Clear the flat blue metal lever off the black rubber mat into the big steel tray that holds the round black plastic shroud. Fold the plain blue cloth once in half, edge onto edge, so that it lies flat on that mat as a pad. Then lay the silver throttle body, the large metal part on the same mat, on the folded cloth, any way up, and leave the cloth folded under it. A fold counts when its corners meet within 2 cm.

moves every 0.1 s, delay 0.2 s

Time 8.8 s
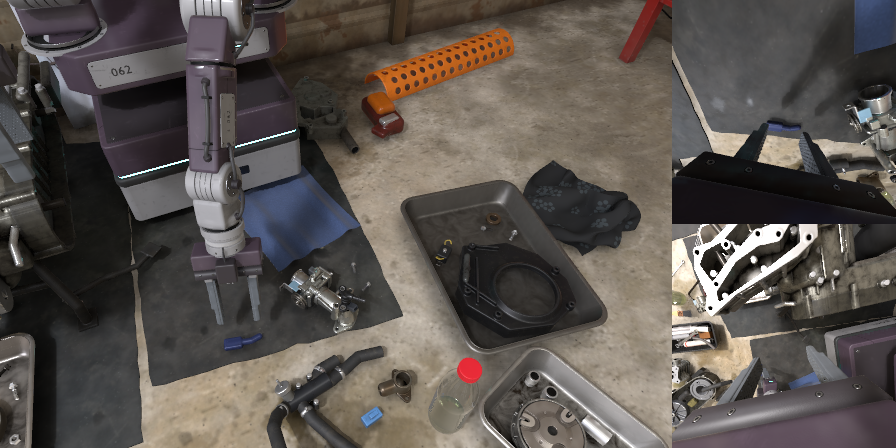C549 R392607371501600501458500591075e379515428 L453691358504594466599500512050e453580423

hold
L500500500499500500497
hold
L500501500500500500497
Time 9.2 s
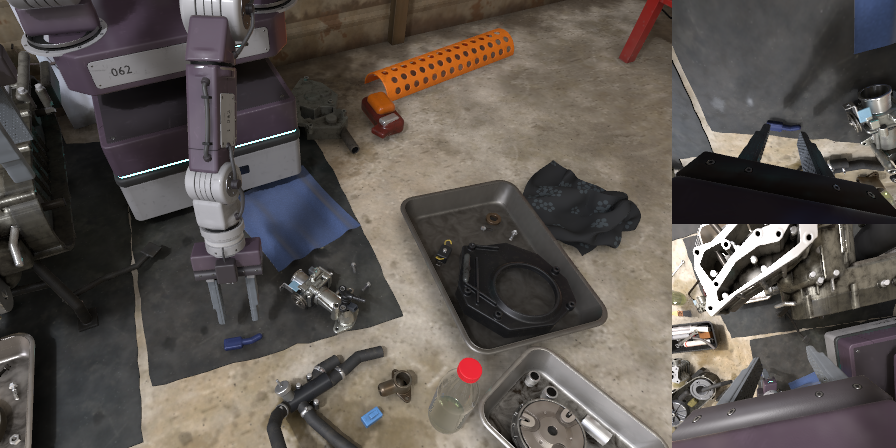C549 R392607371501600501458500591075e379515428 L453691358504594466599500512044e453580423

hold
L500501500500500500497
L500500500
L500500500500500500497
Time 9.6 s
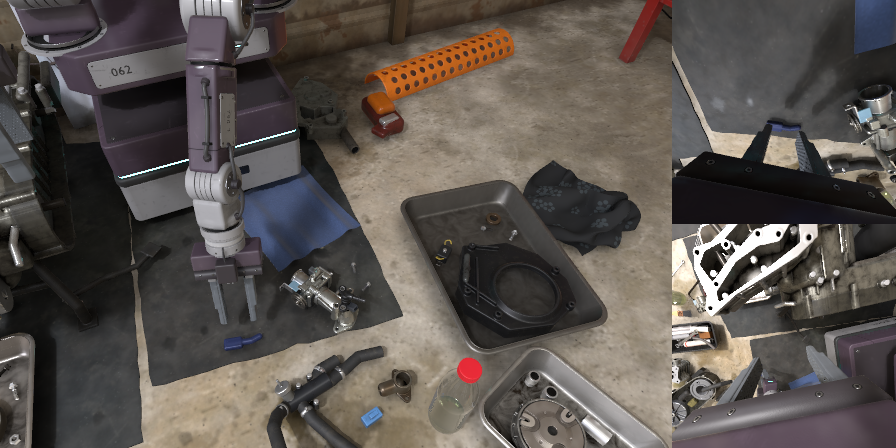C549 R392607371501600501458500591075e379515428 L453691358504594466599500512038e453580423

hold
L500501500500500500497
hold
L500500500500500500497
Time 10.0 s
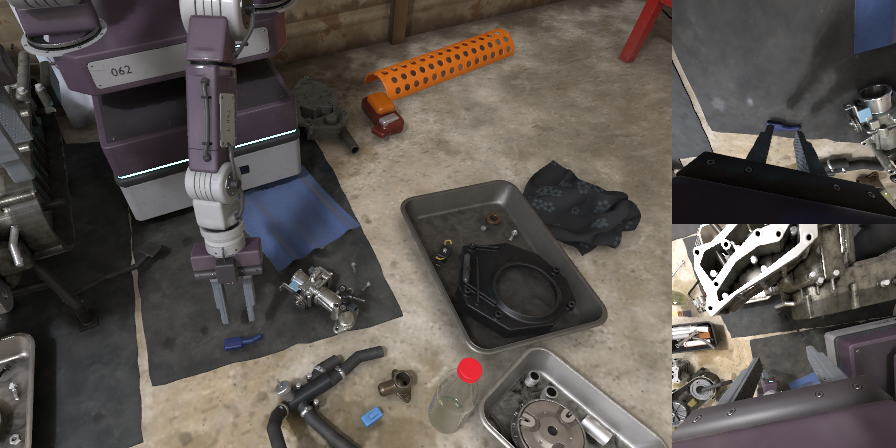C549 R392607371501600501458500591075e379515428 L453691358504594466599500512032e453580423

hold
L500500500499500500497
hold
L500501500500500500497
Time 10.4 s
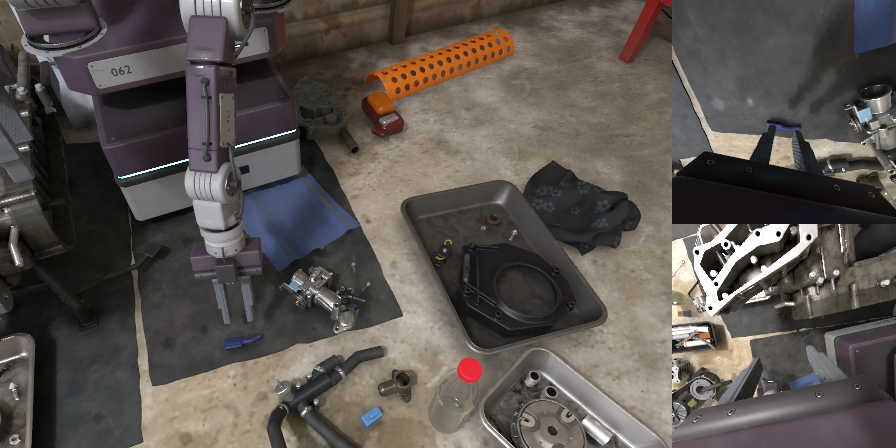C549 R392607371501600501458500591075e379515428 L453691358504594466599500512026e453580423

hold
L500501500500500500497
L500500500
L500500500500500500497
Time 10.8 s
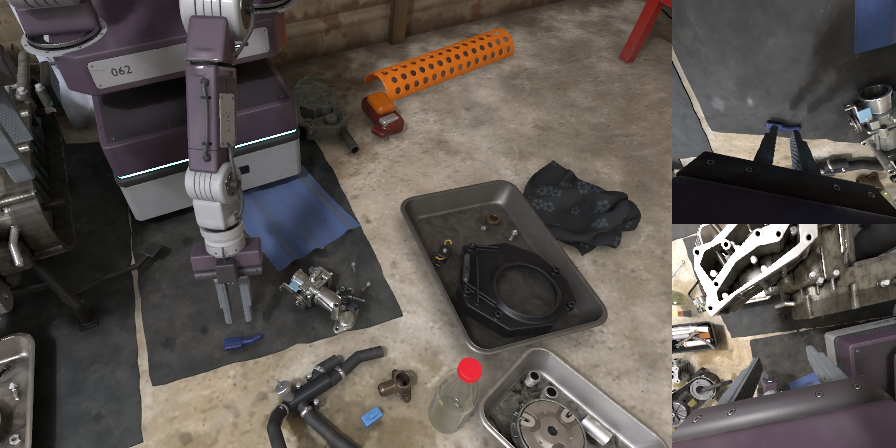C549 R392607371501600501458500591075e379515428 L453691358505594466599500512020e453580423

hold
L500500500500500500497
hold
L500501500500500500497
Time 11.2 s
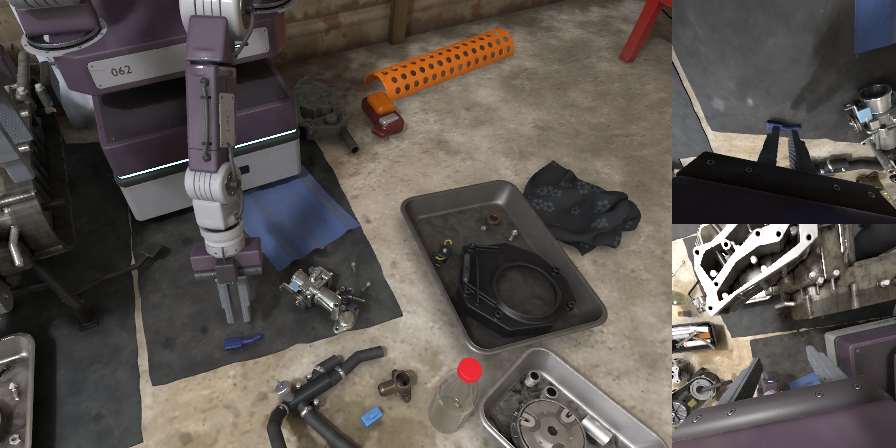C549 R392607371501600501458500591075e379515428 L453691358505594466599500512014e453580423

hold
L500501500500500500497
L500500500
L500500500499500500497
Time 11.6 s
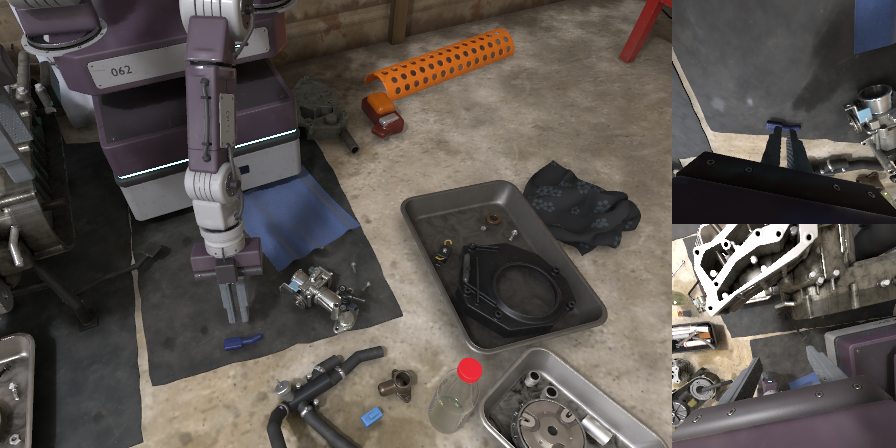C549 R392607371501600501458500591075e379515428 L453691358505594466599500512006e453581423

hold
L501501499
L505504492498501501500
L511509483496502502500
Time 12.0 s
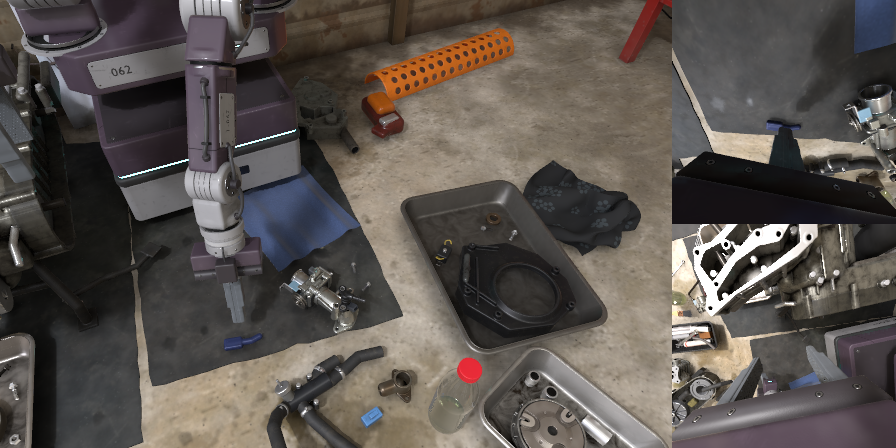C549 R392607371501600501458500591075e379515428 L453691358505594466599500512000e453580423

L516513475493503502500
L517516472492503502500
L513518480493503501500
L506520491495502500500
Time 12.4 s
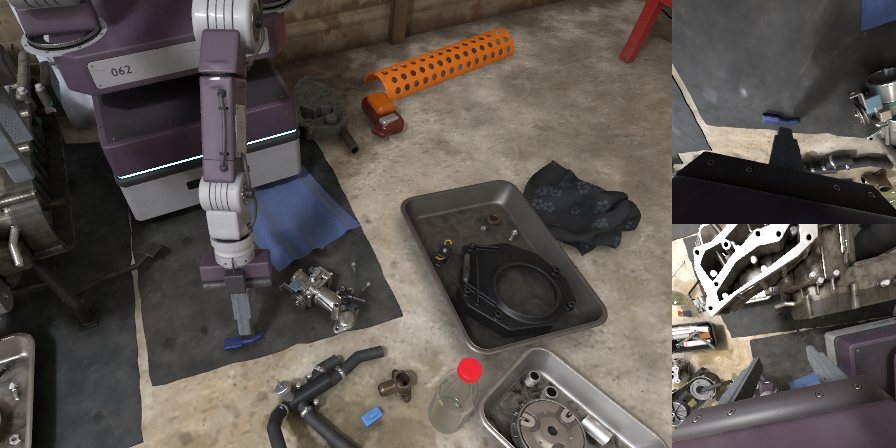C549 R392607371501600501458500591075e379515428 L458695350501592460600502509000e458592424

L502516501497500500500
L499512507500500500500
L497506512503500500500
L496503515505500501500
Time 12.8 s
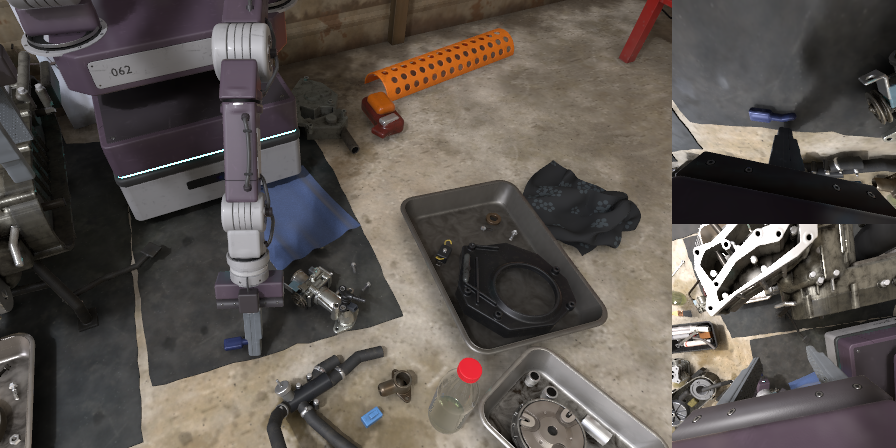C549 R392607371501600501458500591075e379515428 L461702347500589455600503507000e460600426

L495501515506500501500
L493501514506500500500
L490501513505500500500
L489501511504500501500
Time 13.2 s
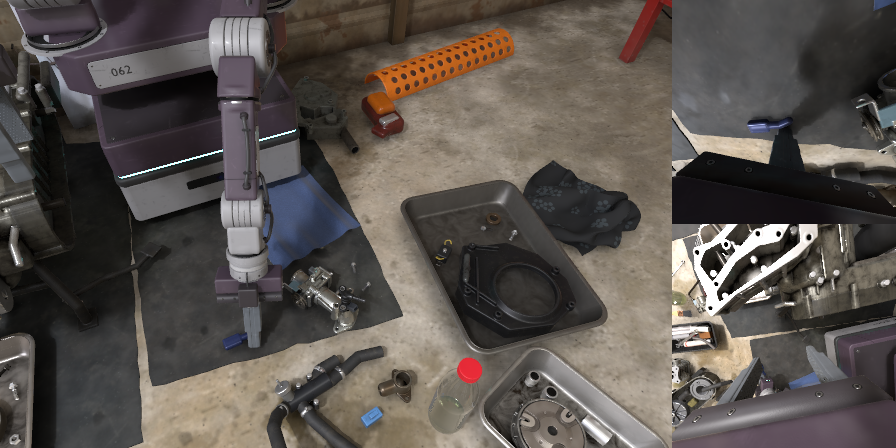C549 R392607372500600501458500591075e379515428 L459703353499592462600504507000e459596425

L488501508503500501500
L488500506502500501500
L492493503
L497486502501501500540
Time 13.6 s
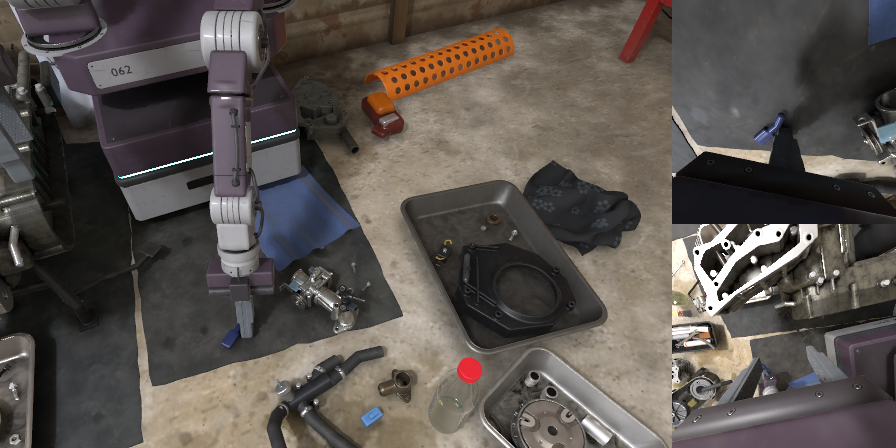C549 R392607371500600501458500591075e379515428 L454703358499594467600504508000e456594424

L496480502501504499540
L492478501501506498540
L489481500501508497535
L489487499501509497500
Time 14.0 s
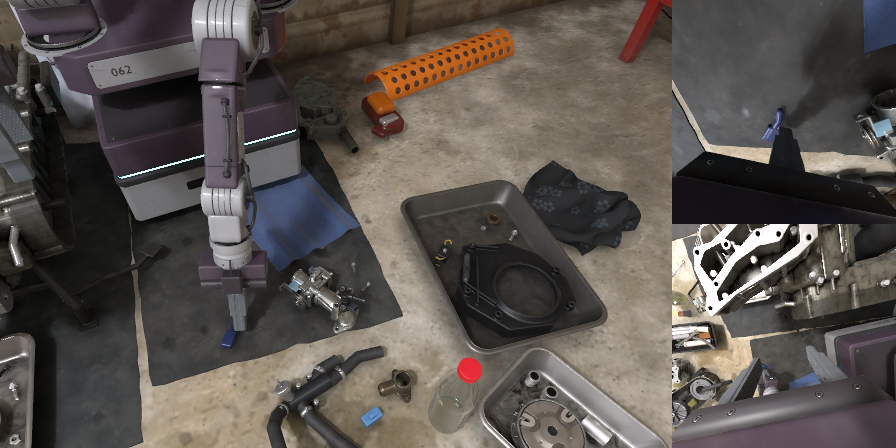C549 R392607371500600501458500591075e379515428 L452696359498595468600503504022e454585423

L493494499501506498500
hold
hold
hold
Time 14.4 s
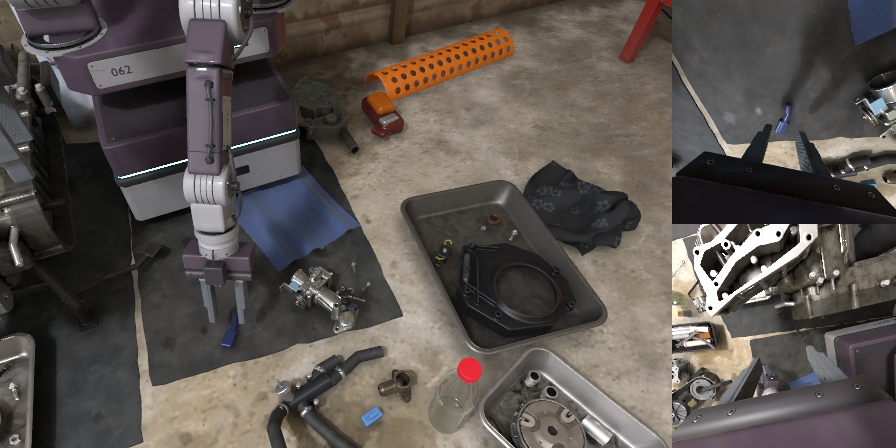C549 R392607371501600501458500591075e379515428 L448692358499595469600500494042e452582424

hold
L499507497499506501500
L499514494497511501500
L499519493497510501500
L498520493498507500500
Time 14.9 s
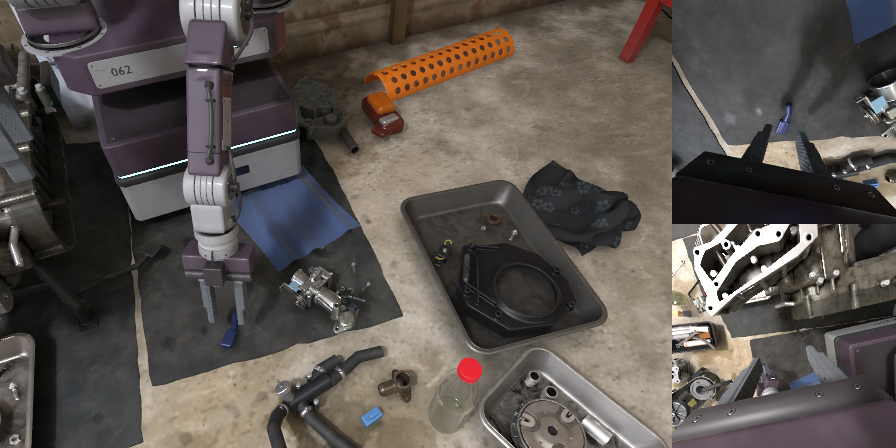C549 R392607372501600501458500591075e379515428 L448694357496595468599500489042e454586424

L498519493499504500500
L499516494
L499510496
L499505498
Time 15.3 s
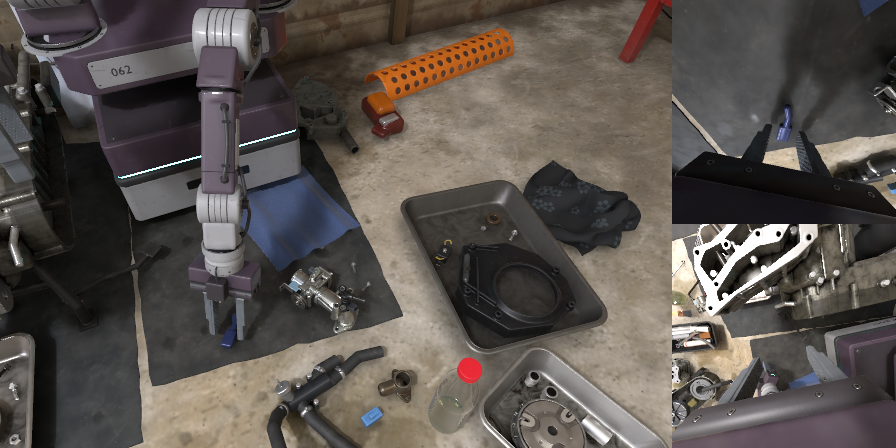C549 R392607371501600501458500591075e379515428 L447701355493594467598500480042e455598425

L500502499
hold
hold
L500501500500500500460
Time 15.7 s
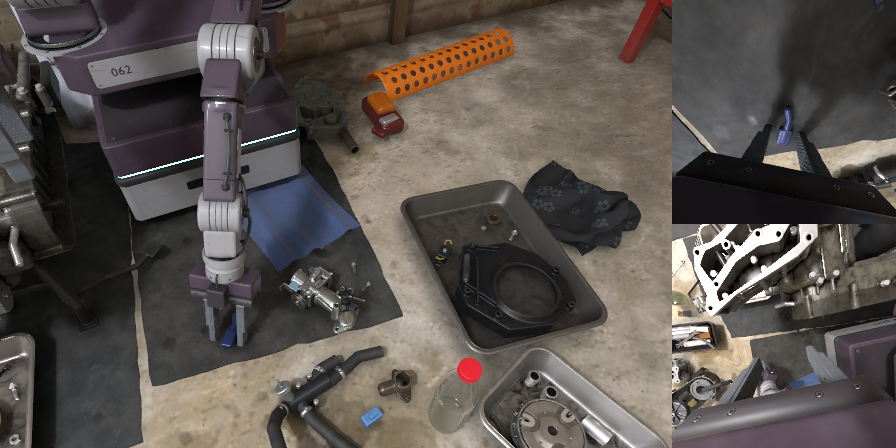C549 R392607371501600501458500591075e379515428 L447703354493594467598500480042e454600426

L500501500500500500460
L500501500500500500460
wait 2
L500501500499500500464
hold
L500501500500500500500
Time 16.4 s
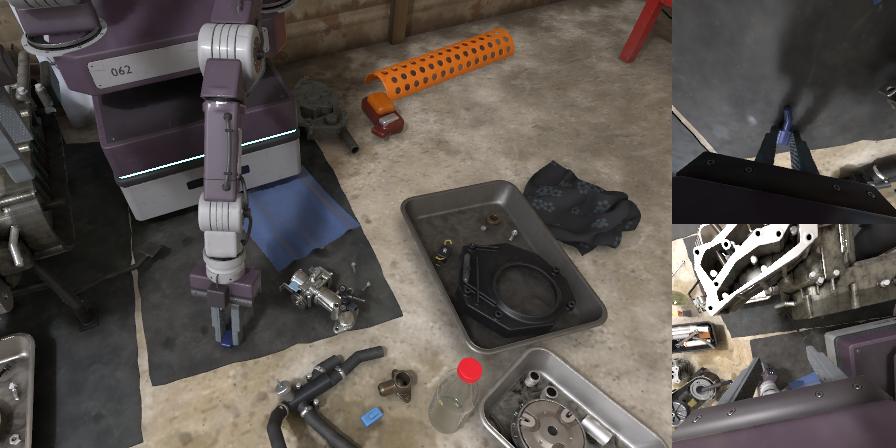C549 R392607372501600501458500591075e379515428 L447703354493594466598500480021e455600426

L500500500
L500495501
L501488503
L501479506
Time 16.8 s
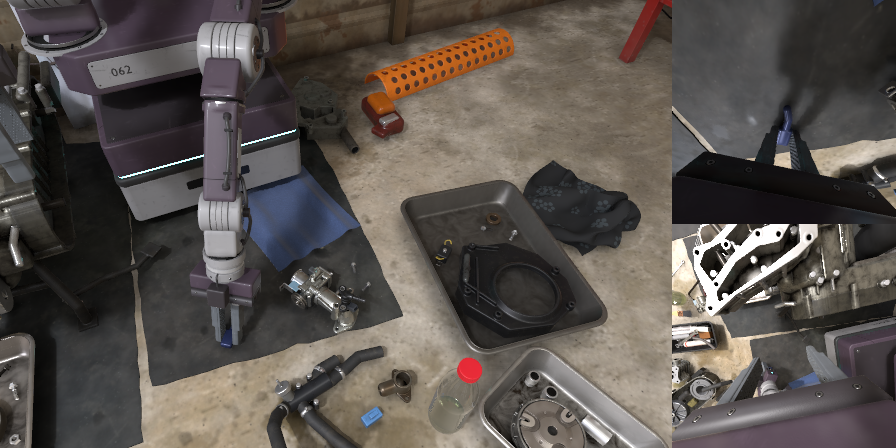C549 R392608371500600501458500591075e379515428 L447703354493594467598500480021e454598425

L502475508
L502477508
L501483506
L500491503
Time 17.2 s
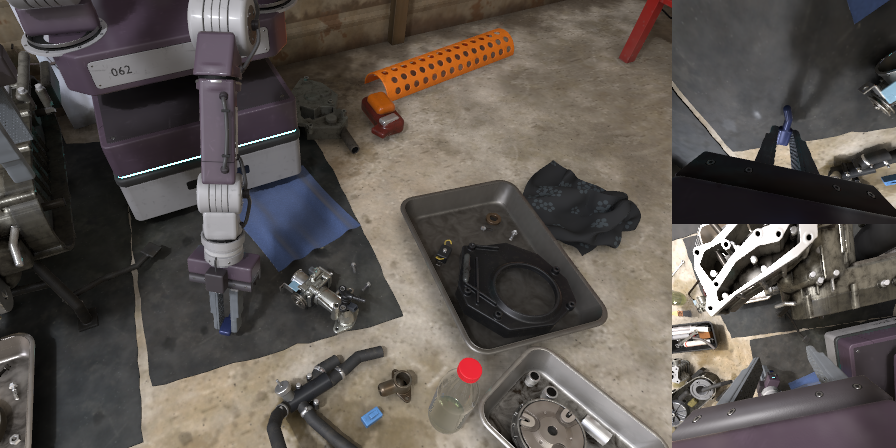C549 R392607372500600501458500591075e379515428 L448693357493594466598500480021e455583423

L500498501
hold
hold
L510495505500499499500
L521490511500498498500
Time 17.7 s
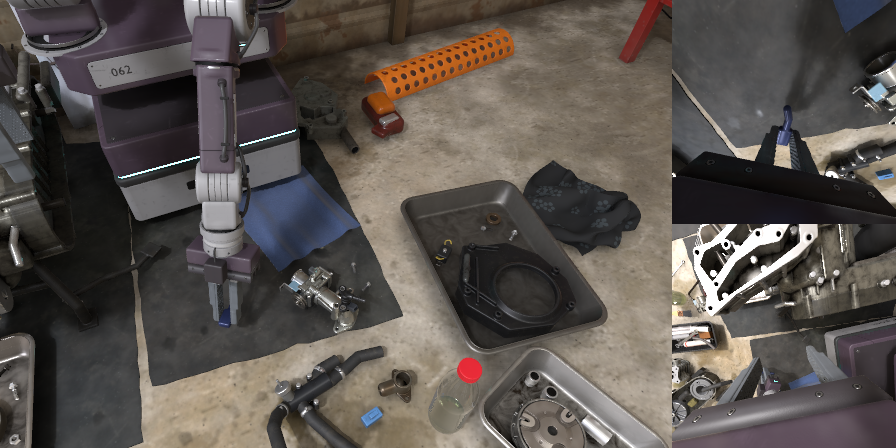C549 R392607371501600501458500591075e379515428 L448691358493594467598500480021e455581423

L532485518501497498500
L540483523501496497500
L546483526502495495500
L548485528502495495500
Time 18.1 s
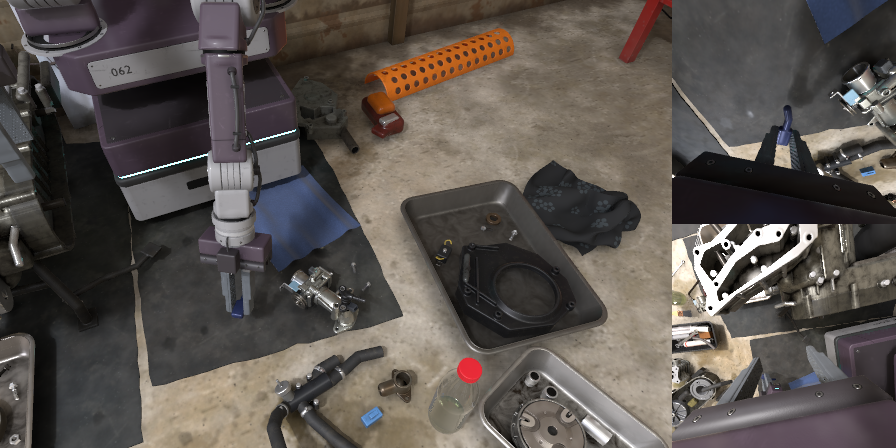C549 R392607371501600501458500591075e379515428 L458686363497594466599497483021e461570424

L549489529502495496500
L549493529503495497500
L550497529503495497500
L551499528503495497500
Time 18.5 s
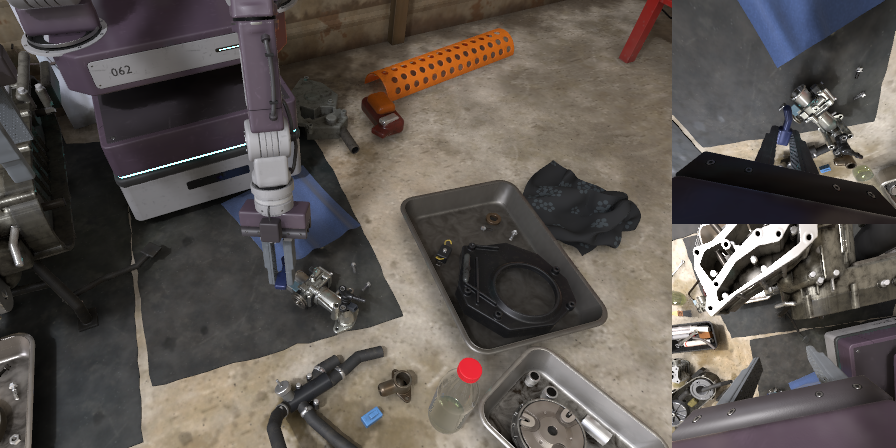C549 R392607372501600501458500591075e379515428 L478680375505595468599492490021e471560428

L551500529503496498500
L551501529503496498500
L551501529503496498500
L552501529504495498500
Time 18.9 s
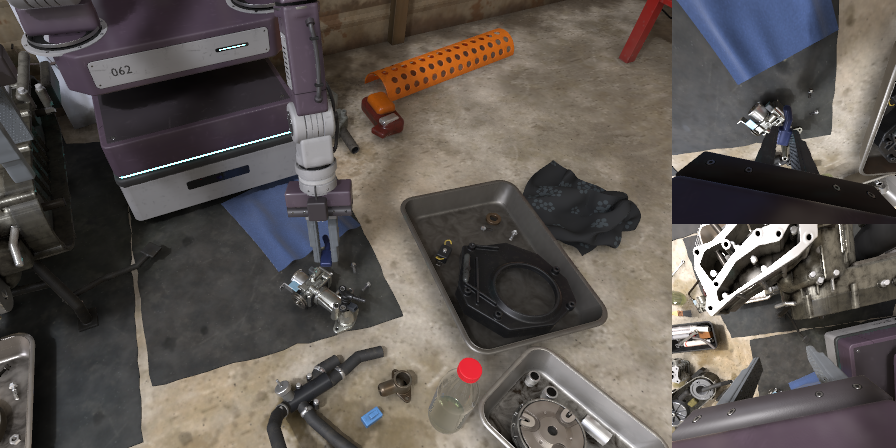C549 R392607372501600501458500591075e379515428 L498679387510596473599489496021e483558432

L552501529504495499500
L552501529504496499500
L551501530504496499500
L550501530504496499500
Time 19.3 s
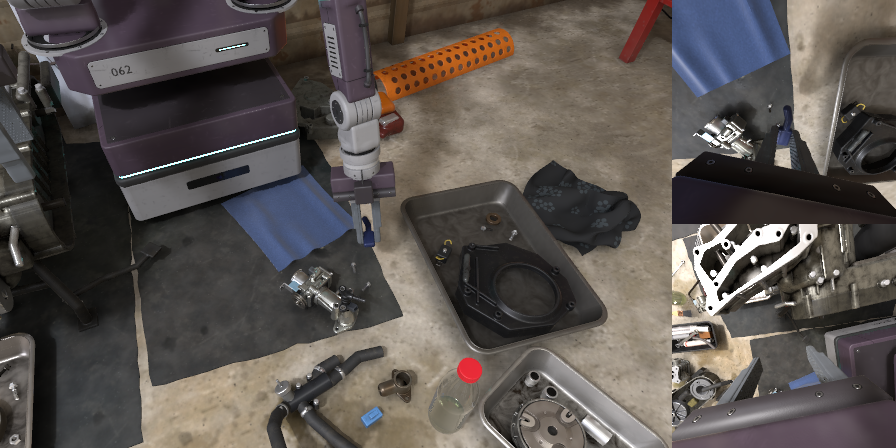C549 R392607372501600501458500591075e379515428 L518679399513597478599487502021e496558439

L550501529503496499500
L549501529503496500500
L548503529502496501500
L547506528500497502500
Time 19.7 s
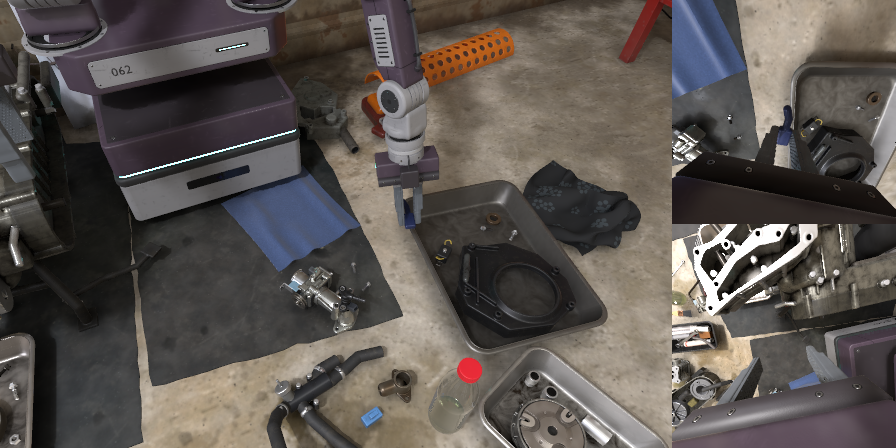C549 R392607372501600501458500591075e379515428 L539679411515598483599486507021e507560447

L546511526498497503500
L543516523497497503500
L532526514496499503500
L520535502496500502500
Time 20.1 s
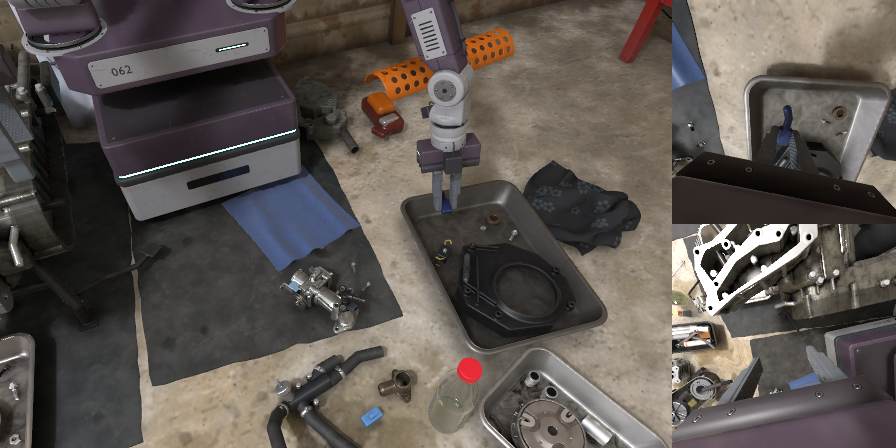C549 R392607372501600501458500591075e379515428 L559683422511598484599491512021e518570457

L510537494495500502500
L503533491495500502500
L500525491495501502500
L500518492495501502500
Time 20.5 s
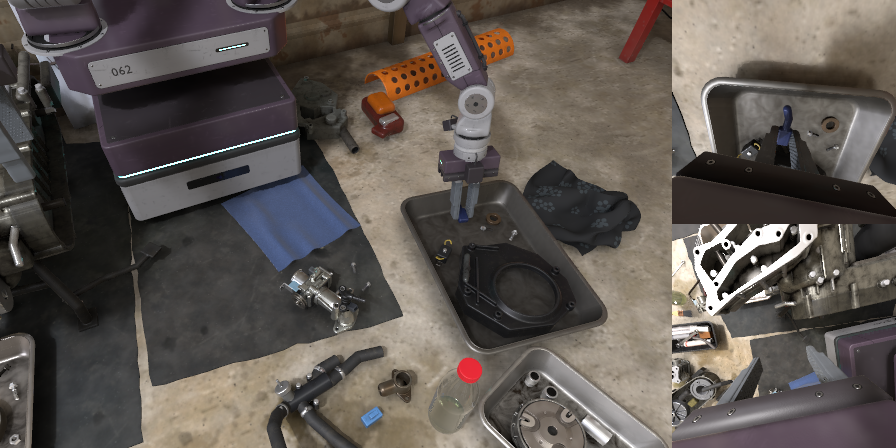C549 R392607372500600501458500591075e379515428 L567696423506597478599497512021e521591461

L500510495
L500504498498500500515
hold
L500500500
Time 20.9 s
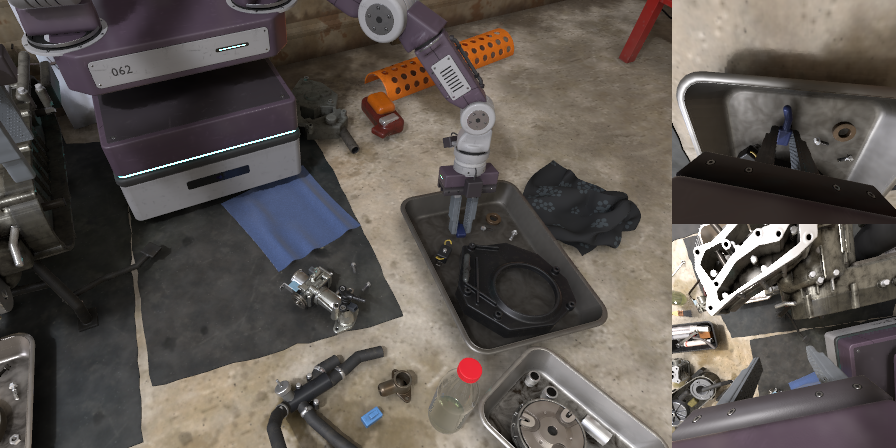C549 R392607372500600501458500591075e379515428 L566703421503596473599500511021e520599463

hold
hold
hold
R505509505 L501490503502500499500
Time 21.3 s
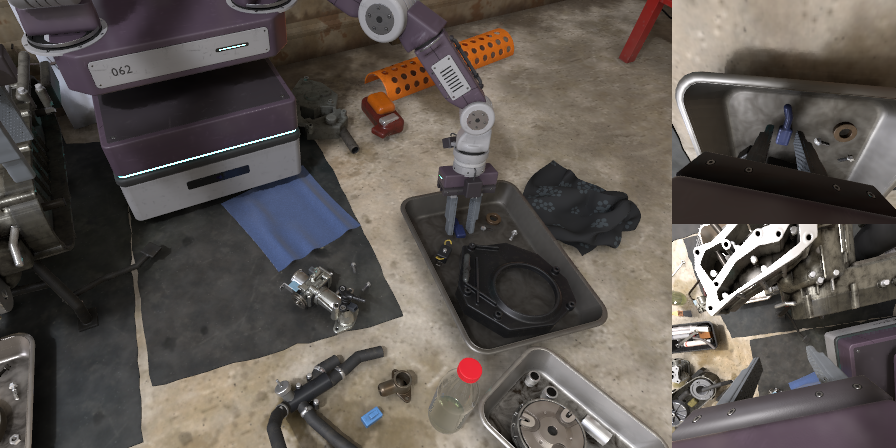C549 R392607372500600501458500591075e379515428 L566703421503596473599500511036e520599463

R512518511500499500500 L501479507504499497500
R519528517500498500500 L500468510505499497500
R524535521500498500500 L497463513505500497539
R527539523500498500500 L486467515506504497500
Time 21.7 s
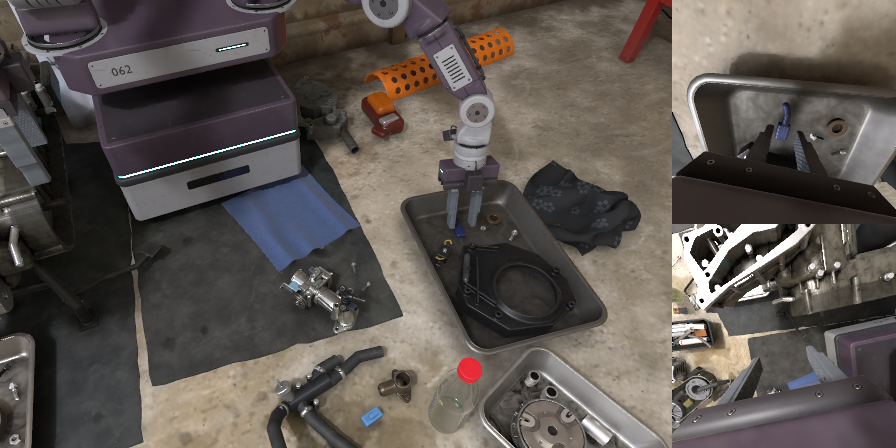C549 R397614375500600501457499590075e381515428 L567695423506597477599496512036e521586461

R528539524499497499500 L473477516508510497500
R528539524500497499500 L463490515509514498500
R527539523500498499500 L458500513509516499500
R527539523500498499500 L457504513509517499500
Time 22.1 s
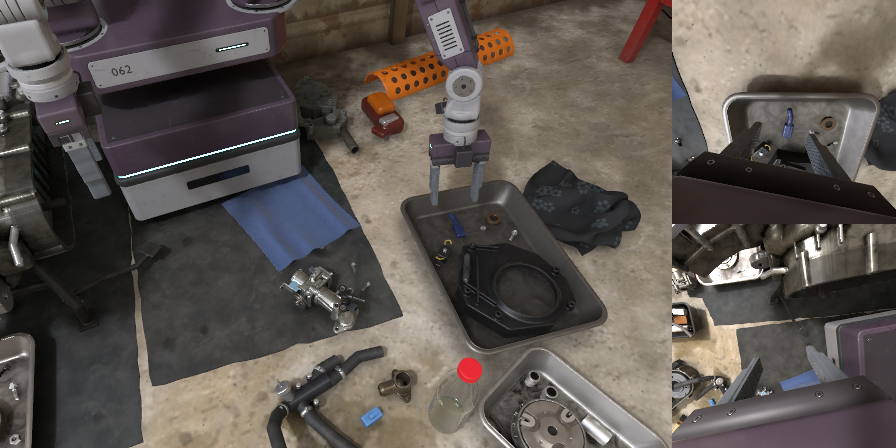C549 R408631385499600500454499589075e389518425 L557685430509598485600491500075e519567459

R528539524500497499500 L456504513508518499500
R528539524500497499500 L456505512506518500500
R528539523500498499500 L456505512504518502500
R528539523500498499500 L456504512503518502500
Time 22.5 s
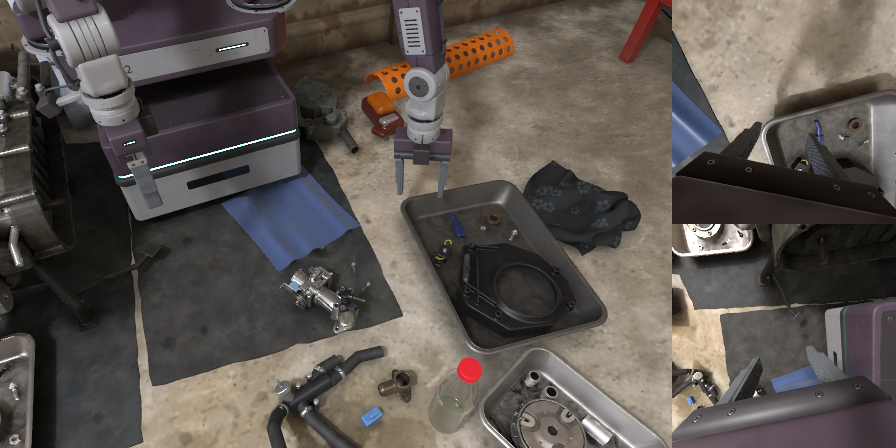C549 R420647395499600500450499587075e401525421 L538686435509599494596490474075e513560454

R528539523500497499500 L456504512503517502500
R528539523500497498500 L457504511503517502500
R528539523500498498500 L456504511503517502500
R528540523500498499500 L456505511502518502500
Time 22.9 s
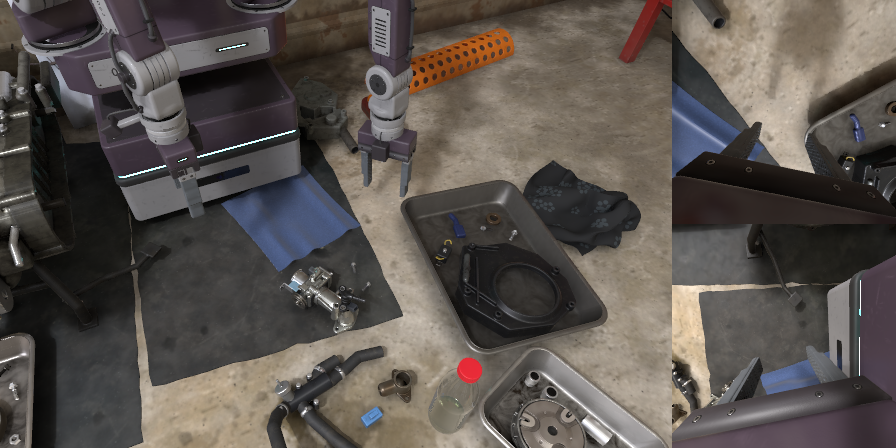C549 R432664405499600500447499585075e416537419 L520687440505600496586494449075e509558450

R528540523500497499500 L456505512502518502500
R528539523 L456504512502517502500
R528537523500498499500 L458504511502516502500
R523531519500498499500 L464504509502514502500
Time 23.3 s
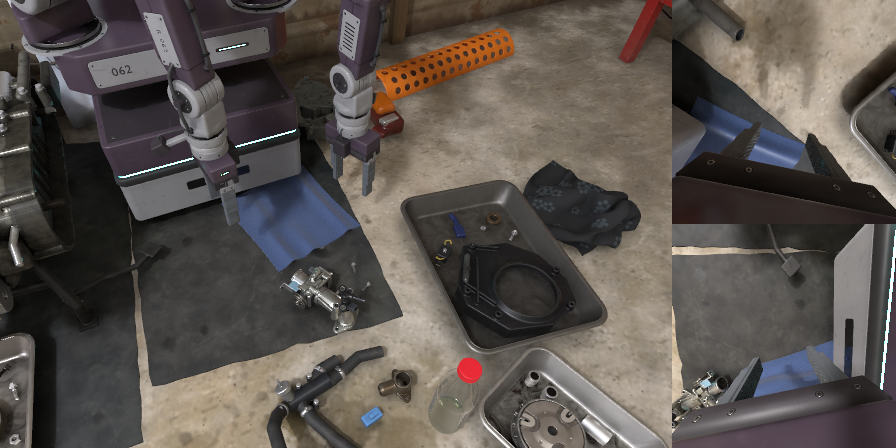C549 R443680415499600500445499583075e430552423 L501689445502600498570497429075e502558443

R517523513500498498500 L472503508501511502500
R510513507 L484502505500506501500
L495501501500502501500
hold
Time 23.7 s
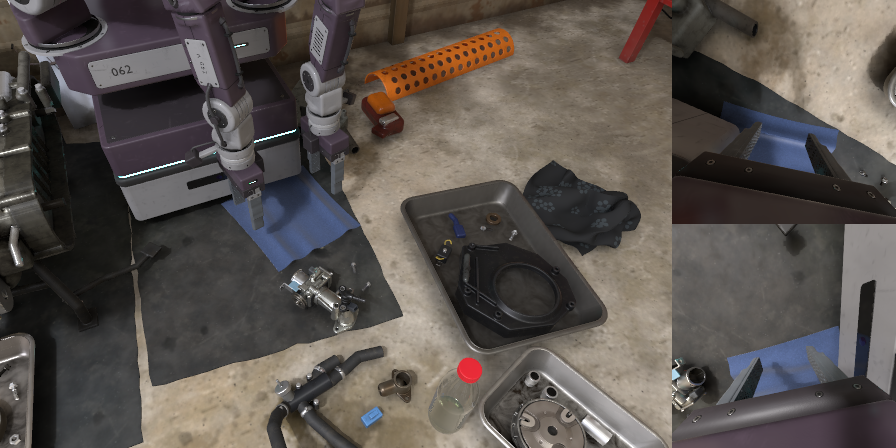C549 R451690421500600500443500582075e436561428 L489690448501600500558499418075e496561437

hold
hold
hold
hold
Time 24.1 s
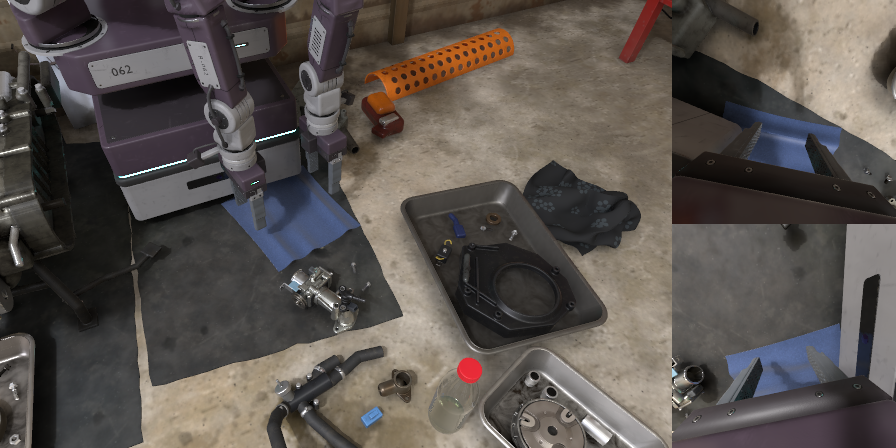C549 R451690421500600500443500582075e436561428 L489690448500600500558500418075e496561438

hold
R500501499
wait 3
R500512500 L500513501
R500524499500499500500 L500524502500499500500
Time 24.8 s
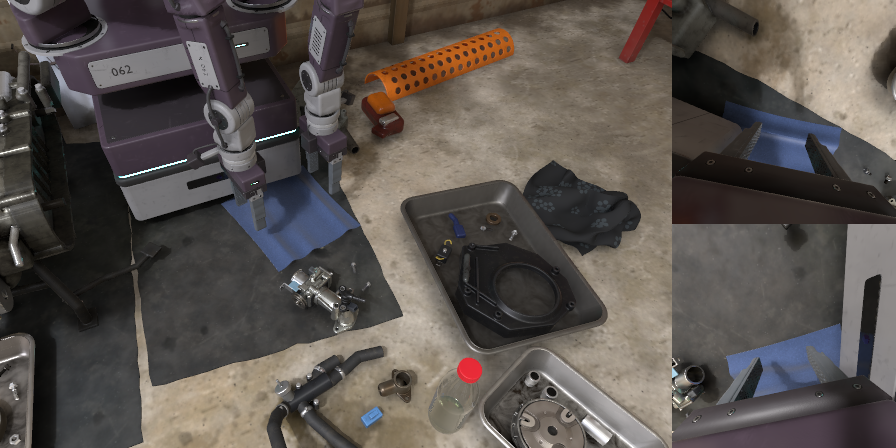C549 R451690421500600500443500582075e436561427 L489690448500600500558500418075e496560438

R500529499 L500529502
R501526499500499500500 L501526501500499499500
R500521499 L501521501
R500515499 L500515500
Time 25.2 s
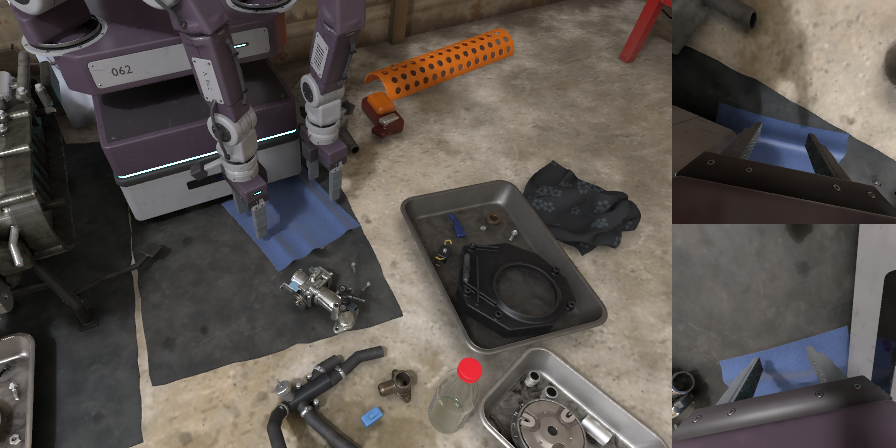C549 R451700420500600500442499581075e438572426 L490700448499600500559500419075e498572436

R500508499 L500508500
R500504499500500499490 L501504500500500500490
R499503499
R499504499500500500490 L501504501500500500490
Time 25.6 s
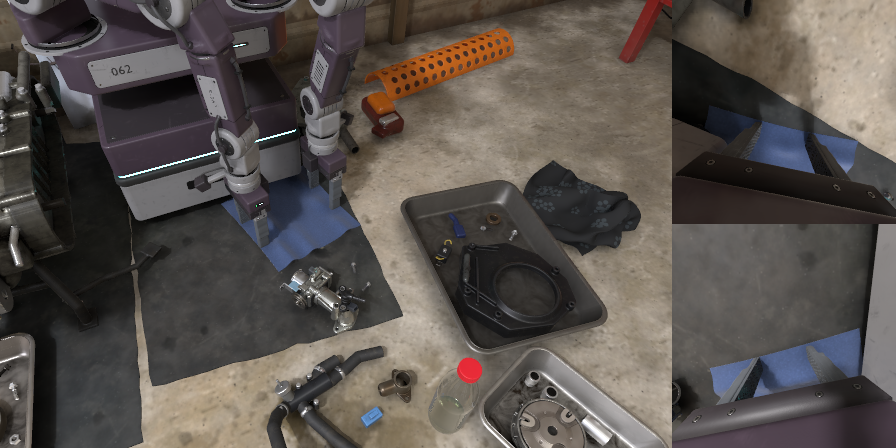C549 R451704420500600500441500581075e438575426 L490704449500600500559500419074e498575436

R498503500500500501490 L501504502500500500490
R498503500500500500490 L501504502500500500490
R498503499500500500490 L501504502501500500490
R498503499500500500490 L501504502501500500490
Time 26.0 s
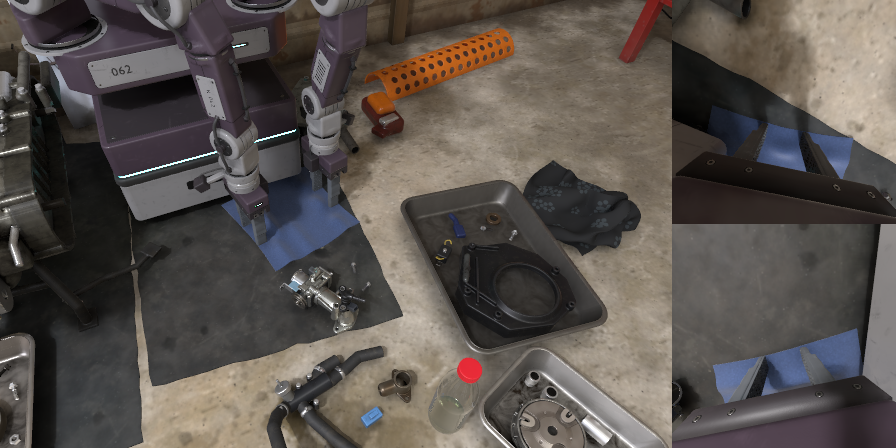C549 R451704420500600500441500581050e438575426 L490704449500600499559500419047e499575436

R498503500500500500490 L501504502500500500490
R498503500500500500490 L501504502500500500490
R499503499500500500490 L501504502501499500490
R499503499500500500490 L501504502501499500490
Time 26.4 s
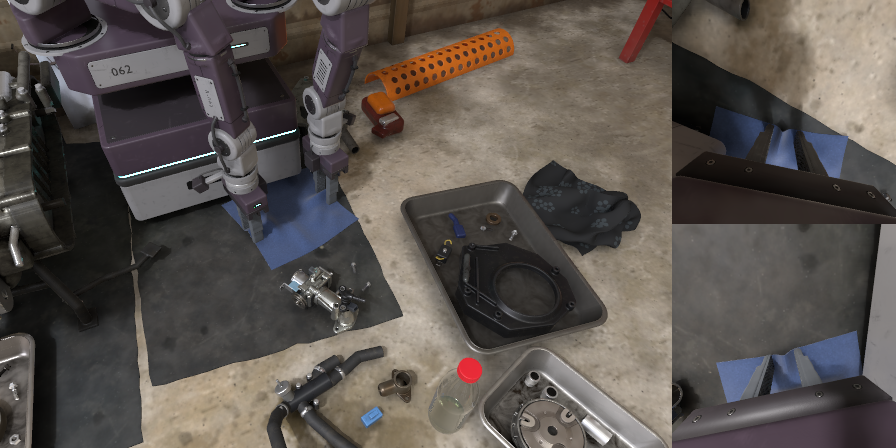C549 R450704420500600500441500581030e438575425 L491704449500600499559499419028e500575437

R499503499500500500490 L501504502500500500490
R498503499500500500490 L500504503500500500491
R498503499500500500492 L500504503501500500492
R498503500500500500495 L501504502501500500495
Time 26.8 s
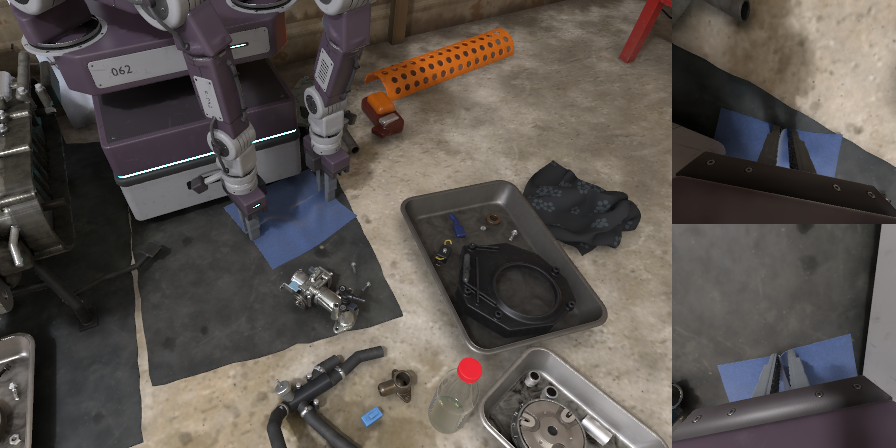C549 R450704419500600500441500581011e437575425 L491704449500600499559500419009e500575437

R499503500
hold
hold
R500496499 L501496499
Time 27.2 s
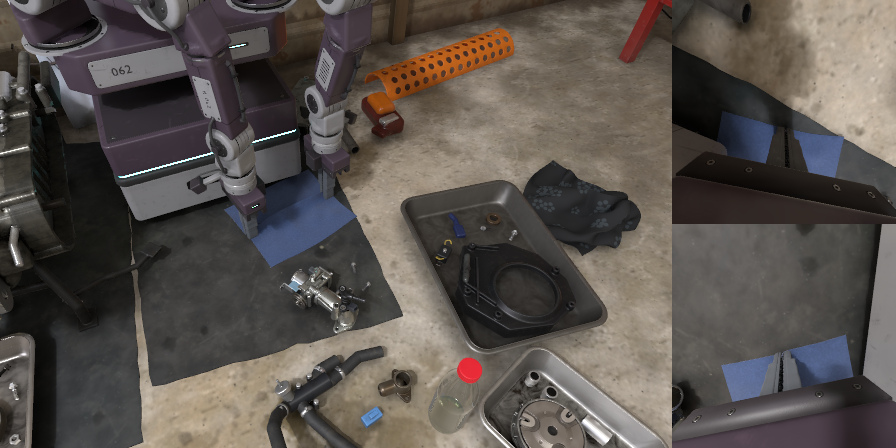C549 R449704419500600500441500581003e437575425 L491704450499600500559500419003e501575437

R499487499 L501487498
R497477500500502500500 L499477497500502499500
R494471503500505500500 L497471496500504500500
R490468505500507500500 L495467496500507500500
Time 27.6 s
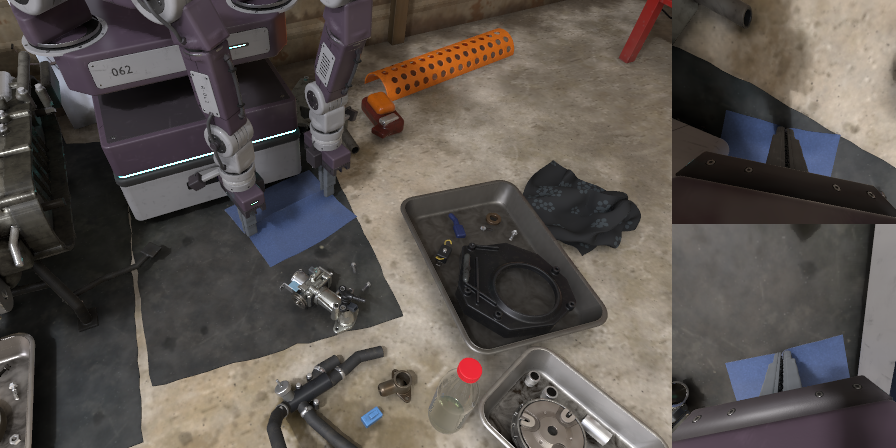C549 R449699419500600500442500581003e436569425 L491699449500600500558500419003e499569437

R487467507500508501500 L494466496500508500500
R485466508500508501500 L493465495500508500500
R485467509500508500500 L493466495500508500500
R487472507500507500500 L494471496500507500500
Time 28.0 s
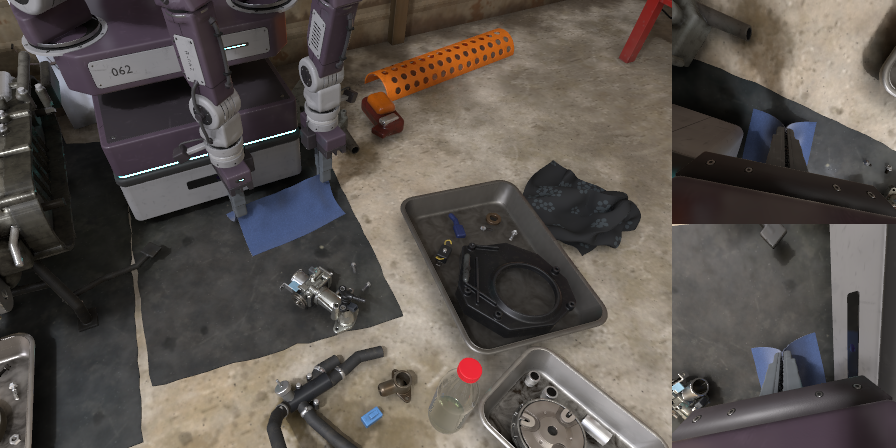C549 R444684421500600500451500587003e433554427 L489684447500600500549500413003e494554439

R491480505500506501500 L496479497500506500500
R495490503 L498489498
R498497502
L499500500
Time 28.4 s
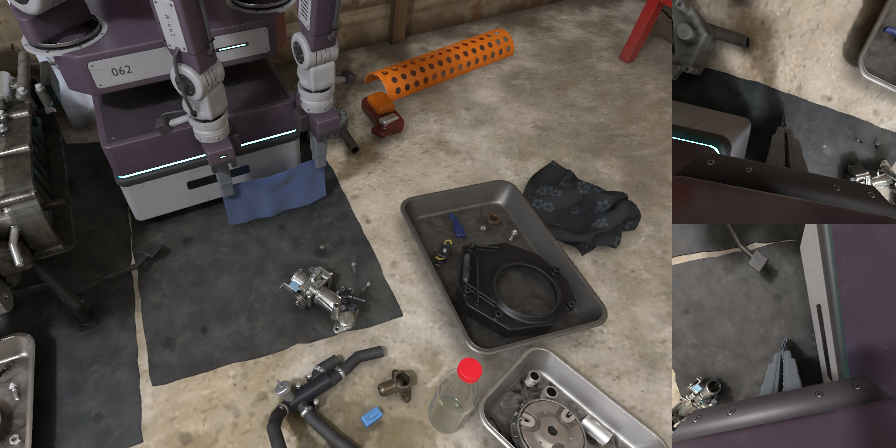C549 R440675424500600500458500591003e429545429 L487674446501600499542499409003e489544442

hold
hold
hold
L500501500
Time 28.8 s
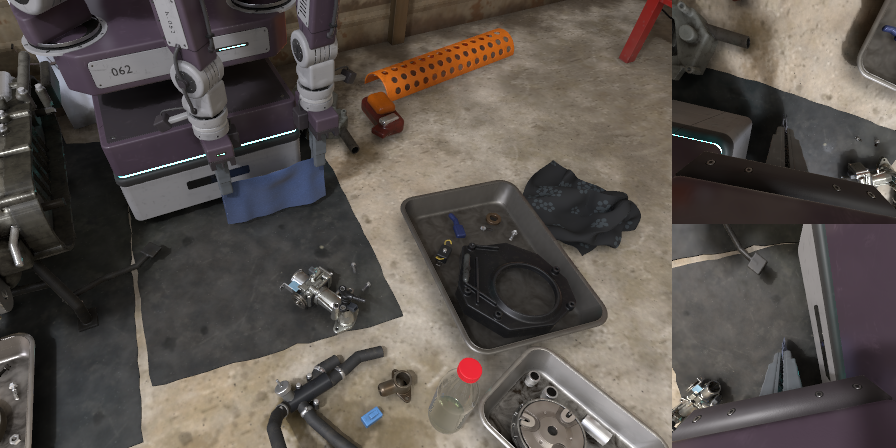C549 R440675424500600500458500591003e429545429 L487674445500600500542499409003e489544442

L500502500
hold
hold
hold
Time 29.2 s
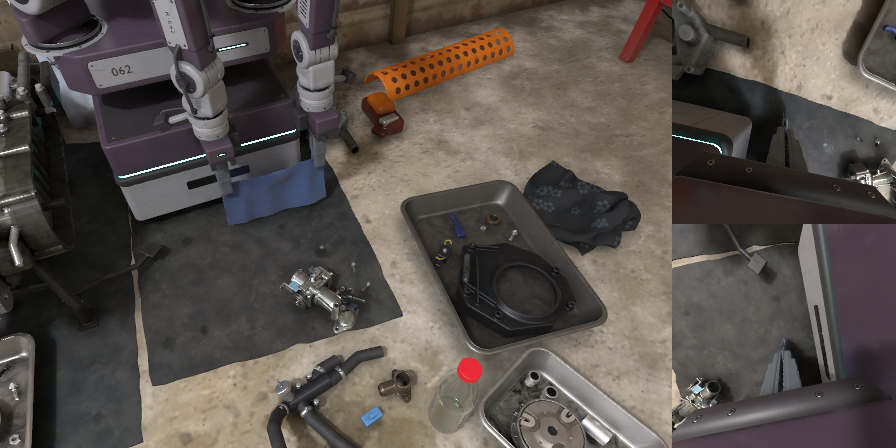C549 R440675424500600500458500591003e429545429 L487675445500600500542500409003e489544442

hold
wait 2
R504506490501500500500 L504505490501500501500
R509511480502500502500 L509511481502500501500
R512515474502500503500 L512515474503501502500
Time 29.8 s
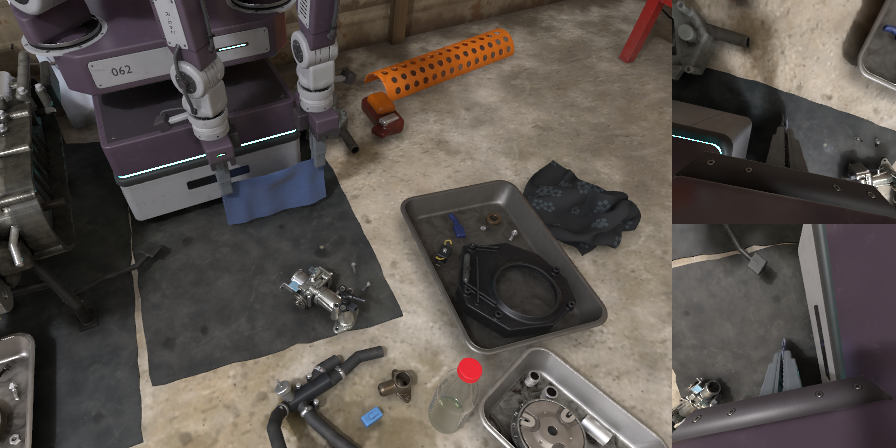C549 R440675424500600500458500591003e429546428 L487675445500600500542500409003e489545442

R512520472502500503500 L513520471504500502500
R512523472502500503500 L513522472504500502500
R513524472502500504500 L512523473504500502500
R512525475502500504500 L511525475504500502500
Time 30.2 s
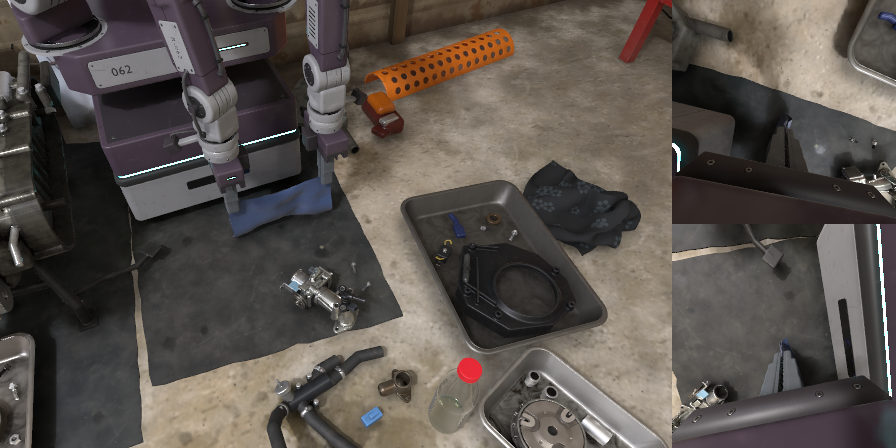C549 R445682412495600504459494591003e430556420 L492682434497600505542506409003e490553437

R510526477502500504500 L510526478504500502500
R508526481502500503500 L509525481504500502500
R507524484502500503500 L507524484503500502500
R506522487502500502500 L506522487503500502500
